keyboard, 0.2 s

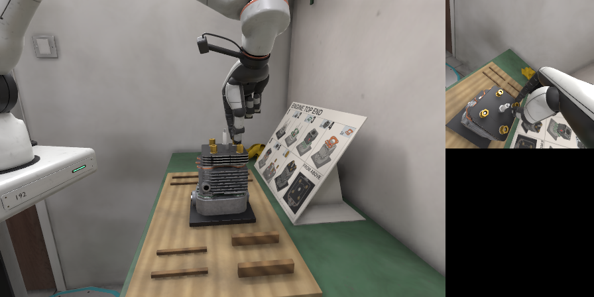R 34 135 602, 2 100 0, -19 0 98, 3, tips 22 49 177, 23 83 177, 9 63 90, -14 60 81, -32 59 73. Base. Camera 1144, 0 28 96, 100 1 0

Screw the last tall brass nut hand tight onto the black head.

> a1 q21 j1 thumb -1 -2 -1 index 0 1 0
